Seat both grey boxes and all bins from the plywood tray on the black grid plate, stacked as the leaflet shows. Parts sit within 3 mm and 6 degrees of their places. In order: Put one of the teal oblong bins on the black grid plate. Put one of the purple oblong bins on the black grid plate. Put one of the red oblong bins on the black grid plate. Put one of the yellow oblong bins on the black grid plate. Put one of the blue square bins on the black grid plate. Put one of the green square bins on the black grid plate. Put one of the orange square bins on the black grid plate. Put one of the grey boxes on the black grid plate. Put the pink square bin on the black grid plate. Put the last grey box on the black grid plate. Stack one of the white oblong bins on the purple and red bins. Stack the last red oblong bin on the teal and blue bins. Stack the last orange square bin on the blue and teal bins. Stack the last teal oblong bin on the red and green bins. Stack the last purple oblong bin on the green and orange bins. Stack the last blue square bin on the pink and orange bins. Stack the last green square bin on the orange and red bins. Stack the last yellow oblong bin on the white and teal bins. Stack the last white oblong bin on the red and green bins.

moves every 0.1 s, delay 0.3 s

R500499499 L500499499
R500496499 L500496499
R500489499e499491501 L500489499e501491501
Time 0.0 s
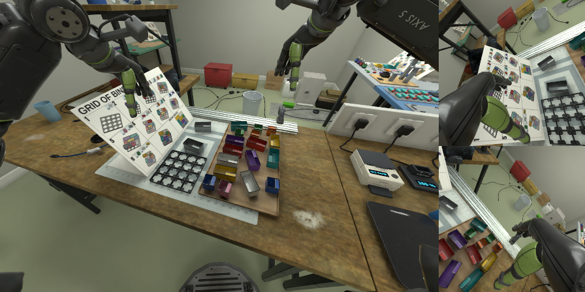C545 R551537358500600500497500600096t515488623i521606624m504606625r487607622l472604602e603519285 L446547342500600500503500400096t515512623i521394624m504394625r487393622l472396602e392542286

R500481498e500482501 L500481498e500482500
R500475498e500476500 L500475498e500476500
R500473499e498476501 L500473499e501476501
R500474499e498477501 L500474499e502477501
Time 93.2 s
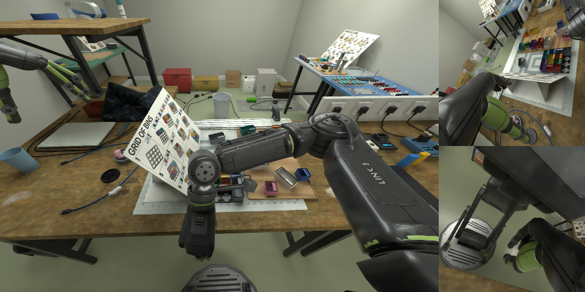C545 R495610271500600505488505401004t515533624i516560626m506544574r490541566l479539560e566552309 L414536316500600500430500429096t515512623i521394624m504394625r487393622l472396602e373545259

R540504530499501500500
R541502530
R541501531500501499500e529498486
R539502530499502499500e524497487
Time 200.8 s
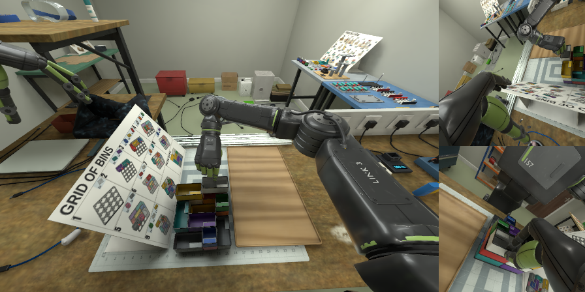C545 R497601315499599484493484402000t515539624i517552626m507544565r490542557l479541552e559552310 L414536316500600500430500429096t515512623i521394624m504394625r487393622l472396602e373545259

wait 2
R502498499
hold
R502499499
hold
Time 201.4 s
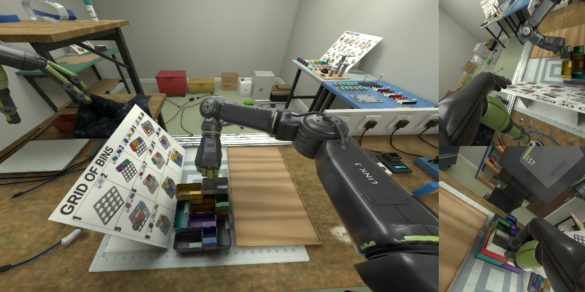C545 R497601315499599484493484402000t515539624i517552626m507544565r490542557l479541552e560553310 L414536316500600500430500429096t515512623i521394624m504394625r487393622l472396602e373545259

hold
R501501495500500499500
R500502491
R501503492500500499500
R501503495
R501503497
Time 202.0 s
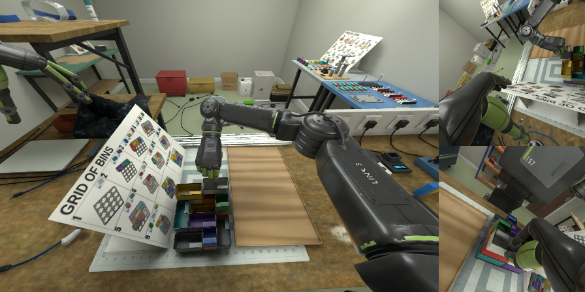C545 R498602314499599484492484402000t515539624i517552626m507544565r490542557l479541552e560553310 L414536316500600500430500429096t515512623i521394624m504394625r487393622l472396602e373545259

R501502498
R501503498
R501504498
hold
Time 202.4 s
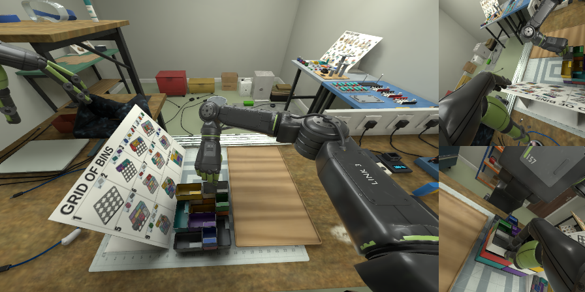C545 R498603312500599484492484402000t515539624i517552626m507544565r490542557l479541552e560554310 L414536316500600500430500429096t515512623i521394624m504394625r487393622l472396602e373545259

R502501499
hold
hold
R501498498
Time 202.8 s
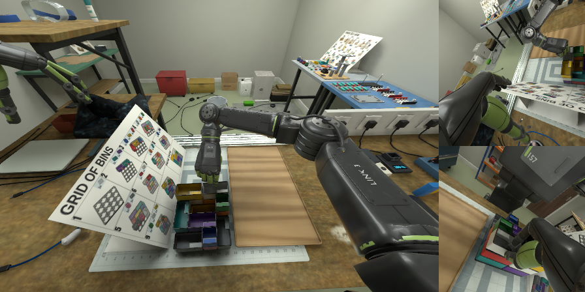C545 R497604312500599484492484402000t515539624i517551626m507544565r490542557l479541552e560554310 L414536316500600500430500429096t515512623i521394624m504394625r487393622l472396602e373545259

R500495499
hold
hold
R501500499
R501501499
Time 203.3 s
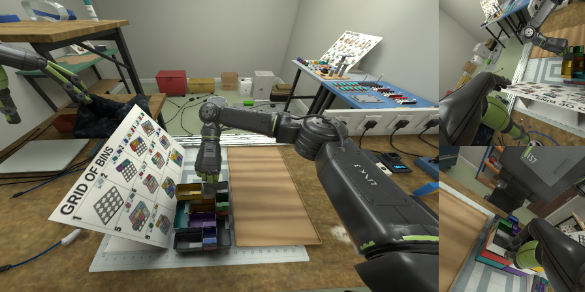C545 R497604312500599484492484402000t515539624i517552626m507544565r490542557l479541552e560554310 L414536316500600500430500429096t515512623i521394624m504394625r487393622l472396602e373545259

R501503498
R502503498
hold
hold
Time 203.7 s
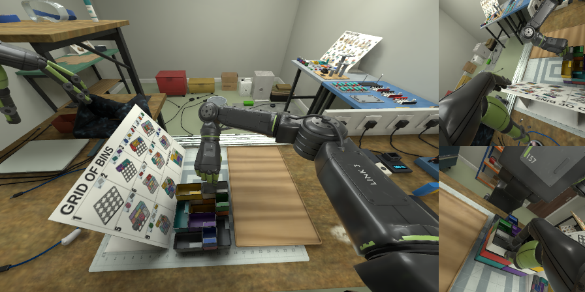C545 R497604313500599484492484402000t515539624i517552626m507544565r490542557l479541552e560554310 L414536316500600500430500429096t515512623i521394624m504394625r487393622l472396602e373545259

R501498498
R501495498
R500495499
hold
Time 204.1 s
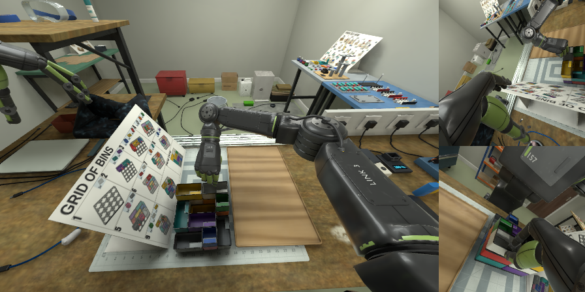C545 R497604312500599484492484402000t515539624i517551626m507544565r490542557l479541552e560555310 L414536316500600500430500429096t515512623i521394624m504394625r487393622l472396602e373545259

R500499499
R501501499
R501503499
R501504499
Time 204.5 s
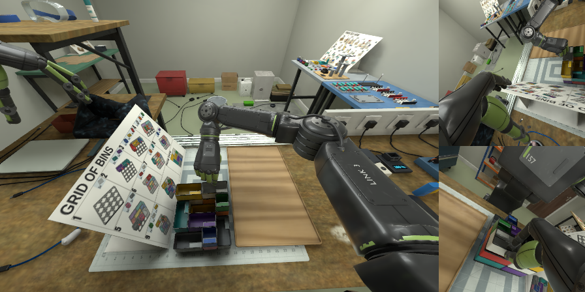C545 R497603312500599484492484402000t515539624i517552626m507544565r490542557l479541552e560554310 L414536316500600500430500429096t515512623i521394624m504394625r487393622l472396602e373545259

hold
hold
hold
Rt501504499i501497499
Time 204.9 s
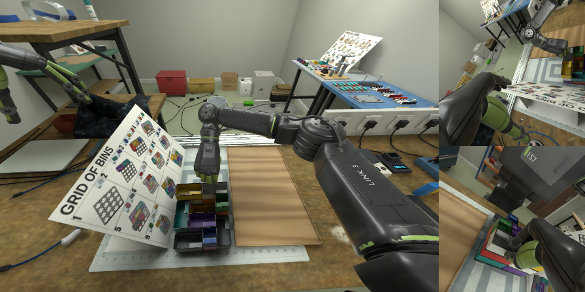C545 R497605312500599484492484402000t515539624i517551626m507544565r490542557l479541552e560555310 L414536316500600500430500429096t515512623i521394624m504394625r487393622l472396602e373545259

Rt500501500i500499500
R501498499t500498500i500502500
R501497499t500496500i499504500
Rt500493500i499509500m500500502r500500502l500499502
R501497500i499508500m500499505
R501491500t500498500i499505500m500500504r500499506l500498505e496492501
R502483500r500500504
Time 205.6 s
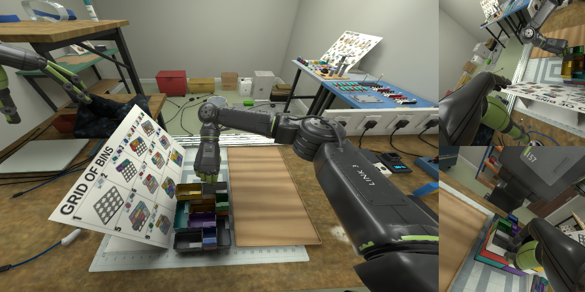C545 R497604312500599484492484402000t515536625i516554626m507544565r490542557l479541552e560555310 L414536316500600500430500429096t515512623i521394624m504394625r487393622l472396602e373545259

R501473499m500500502r500500504l500500503
R500469499t500501500r500500502l500500502
R500478499m499500502r500500502
Rm499500502l500500502
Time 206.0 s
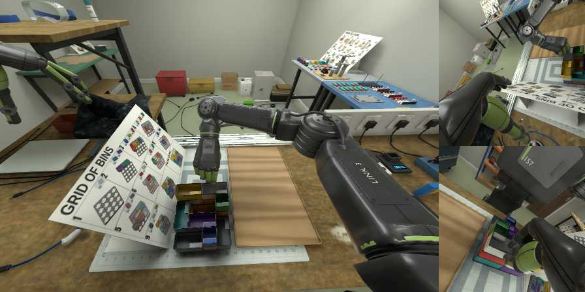C545 R497600313500599484492484402004t515533625i515560626m507544569r490541562l478539557e559552310 L414536316500600500430500429096t515512623i521394624m504394625r487393622l472396602e373545259

Rm500500502r500500502l501500501
Rm500500502r500499501l501500501
Rm500500502
Rm500500502r500499501
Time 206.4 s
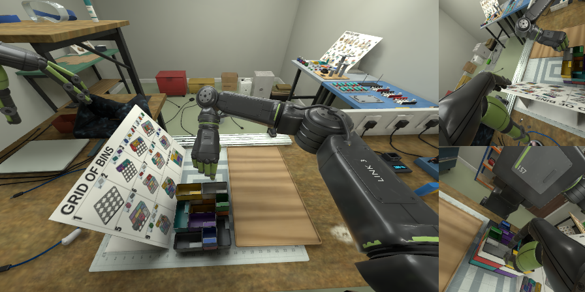C545 R496592313500599484492484402004t515533625i515560626m506544571r490541565l478539559e559549310 L414536316500600500430500429096t515512623i521394624m504394625r487393622l472396602e373545259

R504495498t500489500i499511500
R510487497t500477500i499523500
R519480495t500467500i499533500e515488499
R527476493t501465499i500535498e523484497
R536478492
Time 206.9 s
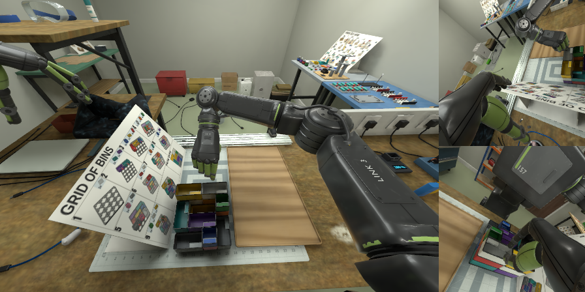C545 R497592313500599484492484402006t515532625i515562626m506543574r490540566l479539559e560548310 L414536316500600500430500429096t515512623i521394624m504394625r487393622l472396602e373545259

R542483491t500486498
R544487491i501503499
R542488491e534493489
R536489492
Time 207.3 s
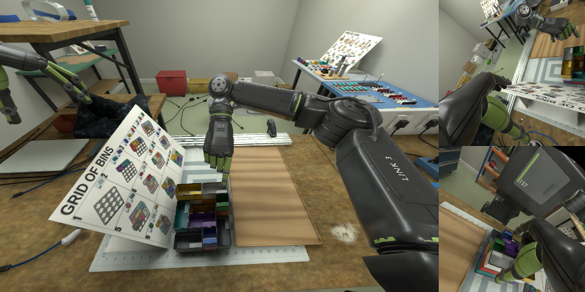C545 R508583311500599485492485401066t515493624i514603625m506543574r490540566l479539559e571543308 L414536316500600500430500429096t515512623i521394624m504394625r487393622l472396602e373545259

R529490494
R519493496
hold
R502499499
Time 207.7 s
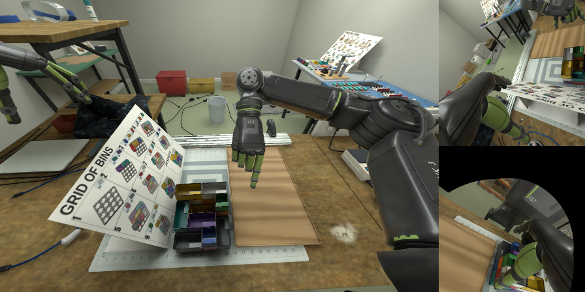C545 R524578307500599485492485401070t515488623i515603625m506543574r490540566l479539559e586541303 L414536316500600500430500429096t515512623i521394624m504394625r487393622l472396602e373545259

hold
hold
hold
hold
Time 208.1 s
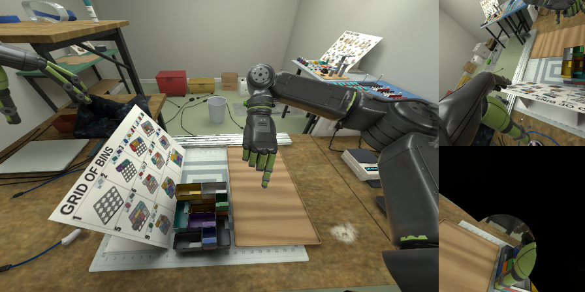C545 R529577306500599484492484402070t515488623i515603625m506543574r490540566l479539559e590541301 L414536316500600500430500429096t515512623i521394624m504394625r487393622l472396602e373545259

hold
hold
hold
hold
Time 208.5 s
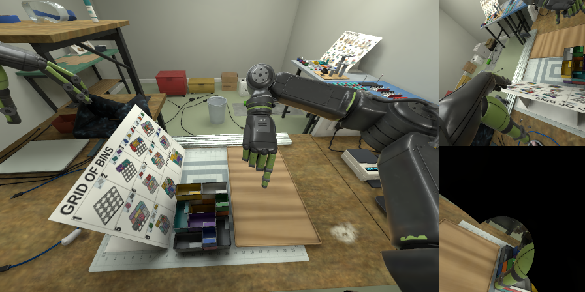C545 R529577306500599484492484402070t515488623i515603625m506543574r490540566l479539559e590541301 L414536316500600500430500429096t515512623i521394624m504394625r487393622l472396602e373545259

hold
hold
hold
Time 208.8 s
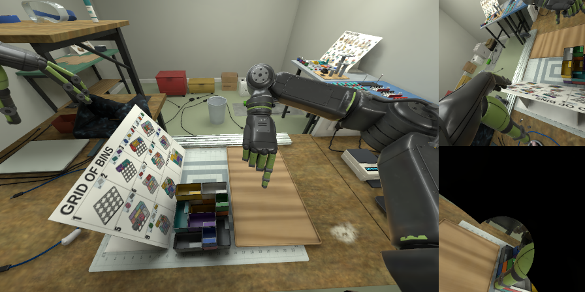C545 R529577306500599484492484402070t515488623i515603625m506543574r490540566l479539559e590541301 L414536316500600500430500429096t515512623i521394624m504394625r487393622l472396602e373545259

hold
hold
hold
hold
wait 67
done
